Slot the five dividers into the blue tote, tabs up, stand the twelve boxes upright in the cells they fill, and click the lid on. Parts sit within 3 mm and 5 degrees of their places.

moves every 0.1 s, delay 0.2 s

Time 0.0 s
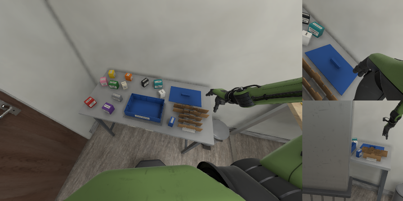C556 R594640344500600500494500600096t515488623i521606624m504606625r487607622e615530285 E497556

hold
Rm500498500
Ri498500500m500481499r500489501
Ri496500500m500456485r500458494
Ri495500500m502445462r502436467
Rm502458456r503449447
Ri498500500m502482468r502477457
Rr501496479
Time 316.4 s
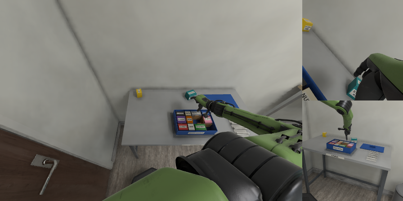C552 R583664372494595532469468590060t515496625i515598625m506544574r490540566e613585279 E475552

R508502530502526514500
R507502531502526514500
R507503531501526514500
R506504531501526515500
R506504531500526515500
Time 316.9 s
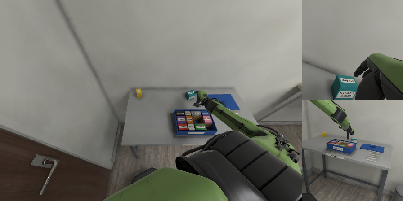C552 R586665388486590540527464589060t515496625i515598625m506544574r490540566e600603282 E475552

R506503531499526515500
R505502529498526515500
R504500528498526515500
R504499525497526515500
R504499522495525514500
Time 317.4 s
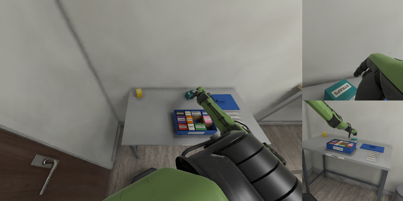C552 R588667404482587547572479566060t515496625i515598625m506544574r490540566e583611296 E475552

R504499516495521511500
R503498510496515508500
R502498504498509504500
R501499500
hold
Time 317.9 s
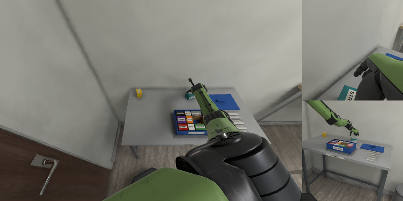C552 R589667413481586547593500537060t515496625i515598625m506544574r490540566e572608309 E475552

hold
R500499500500500500500
hold
R500502500
R500509500e500508500
R500518500e500517500
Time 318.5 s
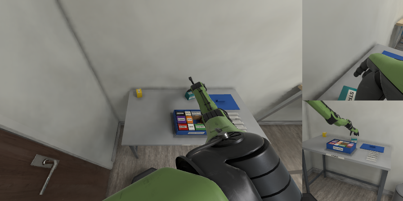C552 R589667413481586547594501535060t515496625i515598625m506544574r490540566e572608309 E475552

R500524500e500523500
R500523501e500523501
R499519500e501521500
R499510500e501513499
hold
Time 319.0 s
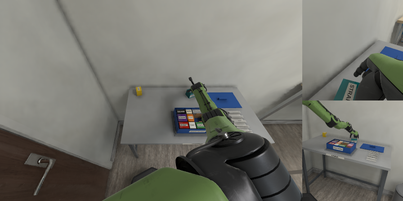C552 R589668413481586547593501536060t515496625i515598625m506544574r490540566e572608309 E475552

hold
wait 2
Ri500499500
Rt500504500i500495500
hold
Ri500496500
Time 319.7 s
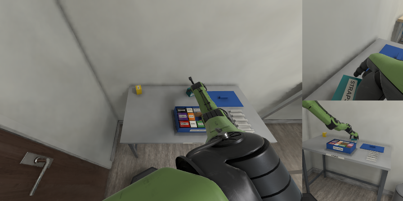C552 R589667413481586547594501535056t515498625i515595626m506544574r490540566e572608309 E475552

Rt500503500i500496500
Rt500503500i500496500
Rt500503500i500496500
Rt500503500i500496500
Rt500503500i500501500
Rt501500500i500499500
Rt500504500i500494500m500500499r500500499
Rm500500497r500500497
Rt500505500i500493500
Rt500506500m500500497r500500497
Rm500500497r500500497
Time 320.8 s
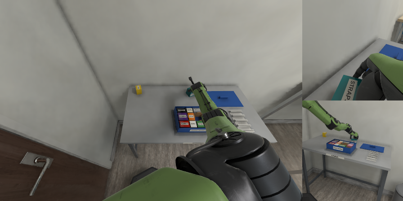C552 R589667413481586547593501535048t515503625i515588625m506544572r490540564e572608309 E475552

Rm500500497
R500497500
R500491500m500500498r500501499e500491500
R500482500e500482500
R500474499e501477499
R500470499e503477498
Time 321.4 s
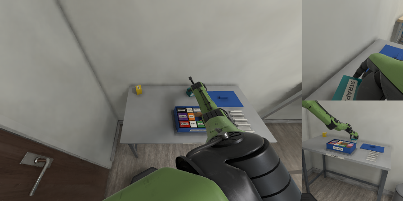C552 R589667413481586547594501535048t515503624i515588625m507544567r490541560e572606309 E475552

R500471499e502476499
R500474500e501476500
R500476500e500477500
R499476500e500477500
R499479499e499477501
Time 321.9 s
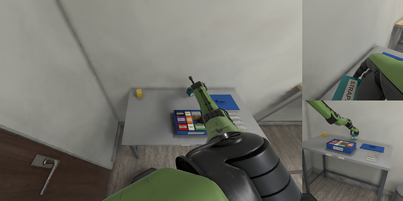C552 R589665413482586547594500535048t515503624i515588625m507544567r490541560e573606309 E475552

R500486499e498481501
hold
hold
hold
hold
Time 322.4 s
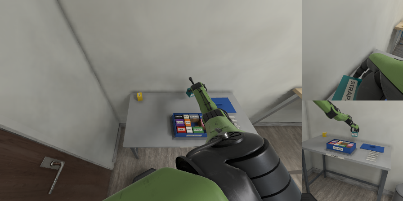C552 R589667413481586547594501535048t515503624i515588625m507544567r490541560e572608309 E475552

hold
B500500502
B500500513
B500500528
R497499501 B500500537
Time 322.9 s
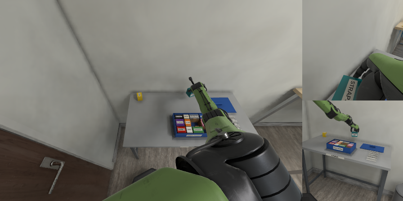C552 R589667413481586547594501535048t515503624i515588625m507544567r490541560e572608309 E475552

B500500531
hold
R502499499
hold
hold
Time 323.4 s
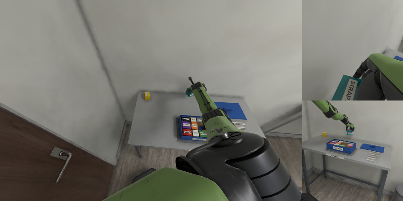C552 R589667413482586547594501535048t515503624i515588625m507544567r490541560e573608309 E475552

R499500500
hold
hold
hold
R503500489500503500500
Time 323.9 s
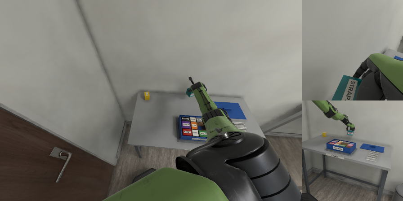C552 R589667413481586547594501535048t515503624i515588625m507544567r490541560e572608309 E475552

R506500477500505500500
R508498460501509500500
R508497448501511500500
R506498439501511500500
R504499437501511500500
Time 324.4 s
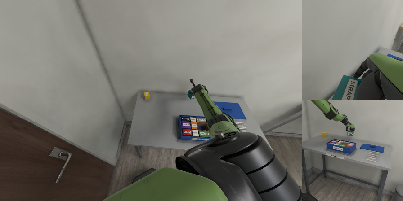C552 R592666402486586549596500527048t515503624i515588625m507544567r490541560e583611295 E475552

R502500438500510500500
R501500440500510500500
R500500439500510500500
R500499438500510500500
R500499439500510500500
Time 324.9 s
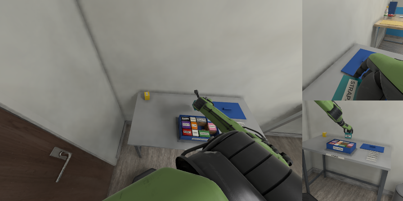C552 R594666371496585552600500509048t515503624i515588625m507544567r490541560e601604276 E475552

R501500441499510500500
R501500450499508500500
R501500461499506500500
R500500479500504500500
R500501492
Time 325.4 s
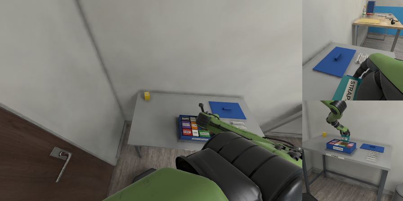C552 R596665343503585552600500493048t515503624i515588625m507544567r490541560e611593266 E475552

hold
hold
R499500500500500500500
hold
R500502500
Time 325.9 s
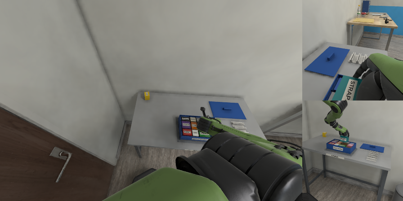C552 R596665339505585552600500490048t515503624i515588625m507544567r490541560e611593265 E475552

R500508500e500508500
R500514500e501515501
R499517500e501517501
R499512500e500513500
hold
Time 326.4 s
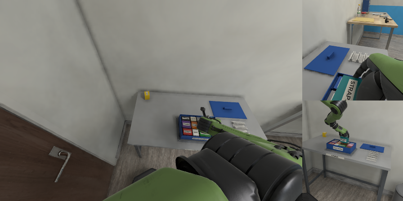C552 R596665339505585552600500490048t514503624i515588625m507544567r490541560e611594265 E475552

hold
hold
hold
hold
hold
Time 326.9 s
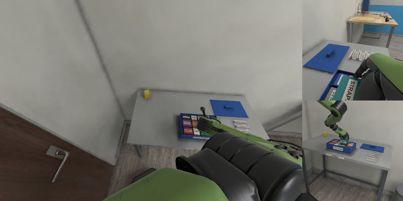C552 R596665339505585552600500491048t515503624i515588625m507544567r490541560e611593265 E475552

R500499501
R500499501501499500500
hold
R500500499500500500500
hold
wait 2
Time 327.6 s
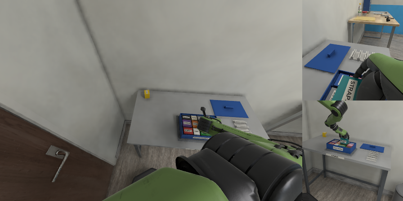C552 R596665340504585552600501491048t515503624i515588625m507544567r490541560e611592265 E475552

hold
R500500500
R500501500
hold
R499502500
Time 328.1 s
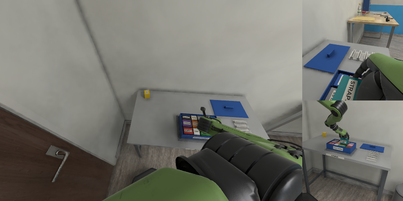C552 R596665340504585552600501491048t515503624i515588625m507544567r490541560e611593265 E475552

R499502500e501502500
R500503499e501503501
R500503499e501503501
R500503500e500503500
R499503500e500504500
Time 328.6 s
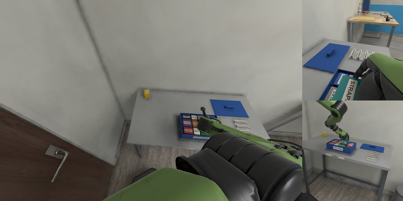C552 R596665340504585552600501491048t515503624i515588625m507544567r490541560e611592265 E475552

R499504500e500504500
R499504500e500505500
R500505500e500504500
R500505500e500505500
R500505499e500505500
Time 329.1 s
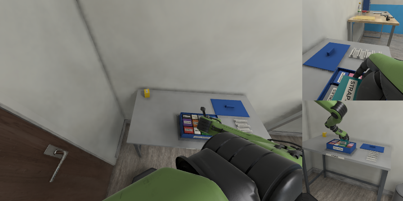C552 R596665340504585552600501491048t515503624i515588625m507544567r490541560e611592265 E475552

R499505499e500505500
R499505500e500505500
R500505500e500505500
R500505500e500505500
R500505499e500505500
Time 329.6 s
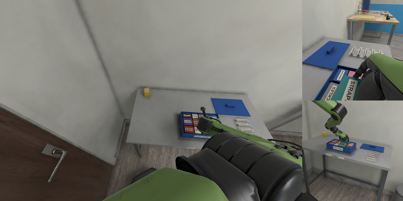C552 R596665340504585552600501491048t515503624i515588625m507544567r490541560e611592265 E475552

R499505500e500505500
R499505500e500505500
R499505500e500505500
R500505500e500505500
R500505500e500505500
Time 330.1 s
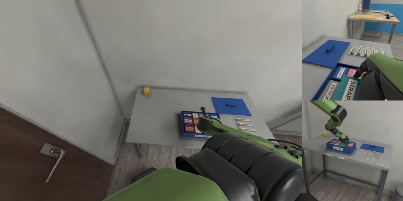C552 R596665340504585552600501491048t515503624i515588625m507544567r490541560e611593265 E475552

R500505500e500504500
R499504499e500504500
R499504499e500504500
R500503500
R500503500
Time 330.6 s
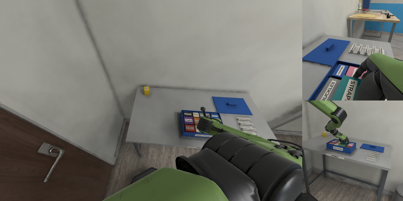C552 R596665340504585552600501491048t515503624i515588625m507544567r490541560e611593265 E475552

R500503500e500502500
hold
R499502500
R499501500
hold
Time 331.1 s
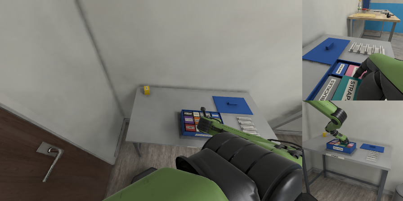C552 R596665340504585552600501491048t515503624i515588625m507544567r490541560e611593265 E475552

R500499500500500500500
hold
hold
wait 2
Rt499505500i501495500r500501499
Rt500502500i500498500r500500499
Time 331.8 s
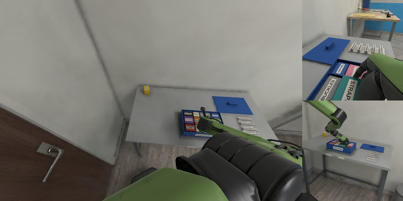C552 R596665340504585552600501491048t515503624i515588625m507544567r490541560e611593265 E475552

Rt500499500i500501500r500499500
Rt501498500i500502500r500499501
Rt501497500i500503500
Rt500496500i500506500m500500501
Rt500498500i500505500m500500504r500500503
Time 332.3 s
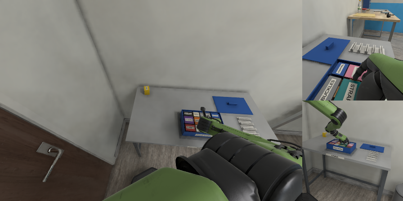C552 R596665340504585552600501491050t515502624i515589625m507544567r490541560e611593265 E475552

Rm500500505r500500505
Rm500500505
Rm500500504r500500503
hold
Rr500500501
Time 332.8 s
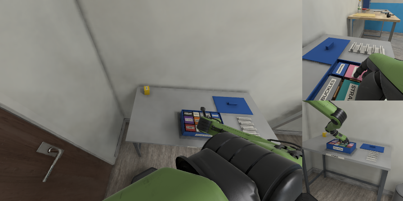C552 R596665340504585552600501491055t515499624i515595625m507543572r490541564e611593265 E475552

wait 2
R500495500e500495500
R500488500e500488500
R500481500e500482500
R500482500e500482500
R500488500e500488500
hold
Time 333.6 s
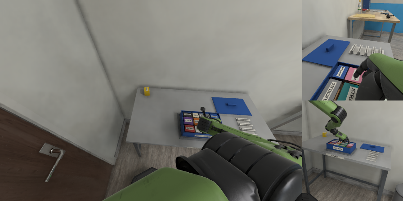C552 R596665340504585552600501491055t515499624i515595625m507543574r490541566e611592265 E475552

hold
hold
B501500504
B503500513
R499500500 B506500527
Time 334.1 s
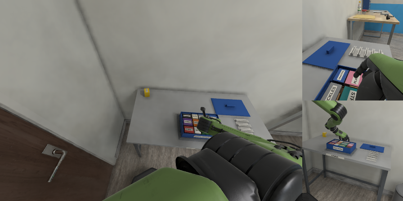C552 R596665340504585552600501491055t515499624i515595625m507543574r490541566e611593265 E475552

R498500501 B509500541
R498500502 B512501554
R498500502 B514501564
B515501571
B517501576
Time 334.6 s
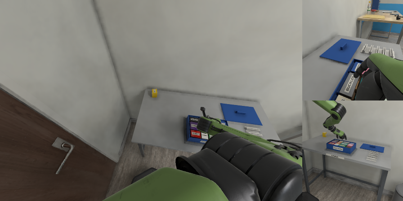C552 R596665340504585552600501491055t515499624i515595625m507543574r490541566e610593265 E475552

R499499500 B518501580
B518501581
B517501579
B516501573
B514501565
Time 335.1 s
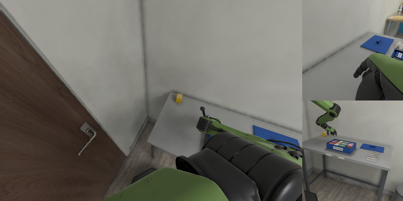C552 R595665340504585552600501491055t515499624i515595625m507543574r490541566e609594268 E475552

B512501556
B510501544
R501500499 B507501531
R501500498 B504500517
R502500497
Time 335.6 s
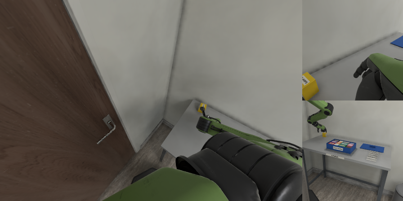C552 R596665340504585552600501491055t515499624i515595625m507543574r490541566e610594266 E475552

hold
hold
hold
R499500501
hold
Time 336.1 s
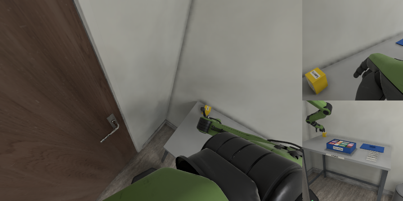C552 R596665340504585552600501491055t515499624i515595625m507543574r490541566e611593265 E475552

hold
hold
R503500508501502499500t500506500i500491500
R506501518501505498500i500489500
R510501527501508498500t500506500i500495500
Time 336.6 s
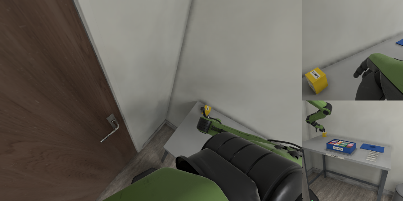C552 R596665340504585552600501491055t515499624i515595625m507543574r490541566e611593265 E475552

R512501532501510498500t500505500i500497500
R514501534501511498500t500502500i500498500
R515501533501512499500t500505500i500492500m500500498r500500499
R514500532500512500500t500502500i500498500m499500500r500500501
R514500532499512501500t500507500i500495500m500500499r500500499
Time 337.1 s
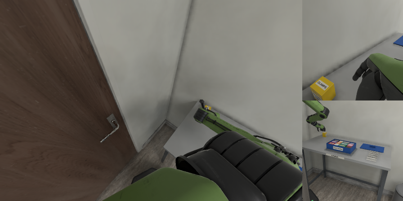C552 R602666355515584552597498475042t515507624i515584625m507543574r490541566e601605274 E475552

R514500530499511501500t500501500i500503500m500500501r500500501
R514500527499511502500
R511499521499509502500t500498500m500500501
R508499515499507502500
R505499508
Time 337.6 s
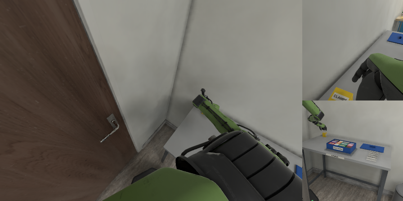C552 R609667369522585547591500458037t515511624i515583625m506543574r490541566e591610286 E475552

hold
R500499500500500500500
hold
hold
R500501499
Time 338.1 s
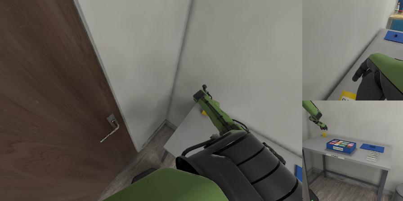C552 R612667373524586544588501452039t515510624i515584625m506543574r490541566e587610292 E475552

R500505499e500505499
R500513500e500513500
R499521500e499521500
R499525501e499524500
R499523500e500524500
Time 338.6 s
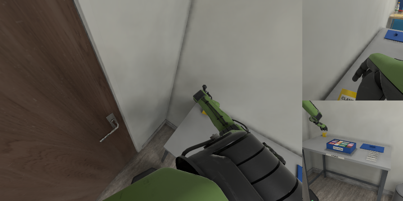C552 R612667373524586544588501452039t515510624i515584625m506543574r490541566e588609292 E475552

R500516500e501518500
hold
hold
hold
hold
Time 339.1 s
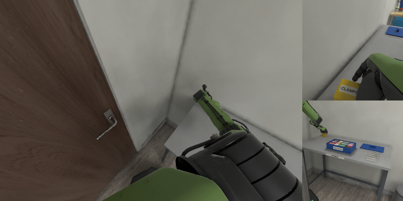C552 R612667373524586544588501452039t515510624i515584625m506543574r490541566e587610291 E475552

Rt500501500i500499500
Rt500506500i500495500
hold
Ri500495500
Rt500503500i500495500
Rt500503500i500495500
Rt500503500i500495500
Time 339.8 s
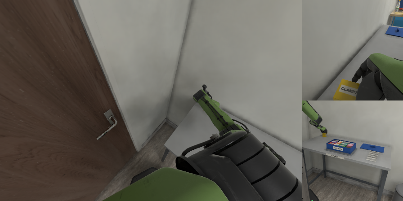C552 R612667373524586544588501452031t515515624i515579625m506543574r490541566e588610292 E475552

Rt500504500i500499500
Rt501502500i501497500
Rt501505499i501494499m500500497r500500497
hold
Rt500506499i500493499m500500497r500500497
Rm500500497r500500497
Rm500500497r500500497
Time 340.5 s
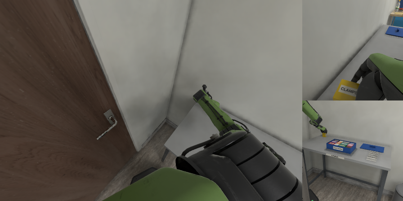C552 R612667373524586544588501452027t515517624i515574625m506544571r490541563e587610291 E475552

Rm500500497r500500497
hold
R500498500m500501498r500501498
R500492500e500492500
R500483500e500483500
R499475500e500477500
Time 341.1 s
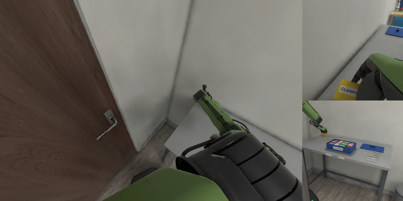C552 R612667373524586544588501452027t515517624i515574625m506544567r490541559e588610291 E475552

R499471499e501475500
R500471499e502475500
R501473499e501476500
R500475499e500476500
R500476500e500476500
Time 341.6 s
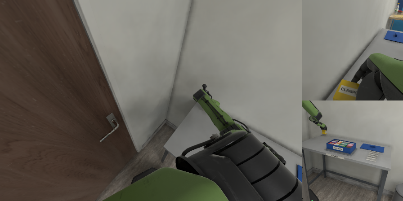C552 R612665373524586544588500452027t515517624i515574625m506545566r490542559e588610292 E475552

R500476500e500477500
R500480499e499478500
R500486499e499483500
hold
R500499500
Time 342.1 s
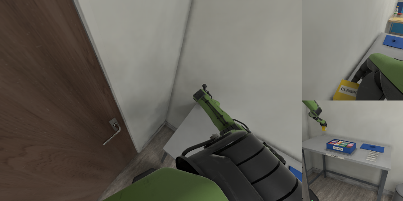C552 R612666373524586544588501452027t515517624i515574625m506545566r490542559e588609291 E475552

hold
hold
hold
B499500499
B493500493
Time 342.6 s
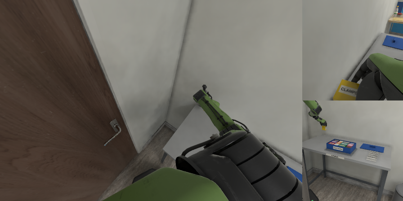C552 R612667373524586544588501452027t515517624i515574625m506545566r490542559e587610291 E475552

B482500483
B469501471
B458502460
R503498495 B449502451
B441503446
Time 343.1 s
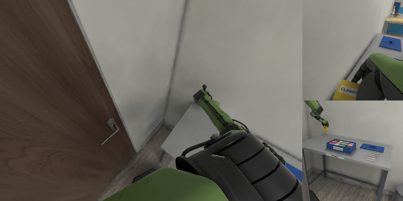C552 R612667372524587544588500452027t515517624i515574625m506545566r490542559e589610290 E475552

B435503440
R499499499 B431504436
B430504435
B430504435
B433504439
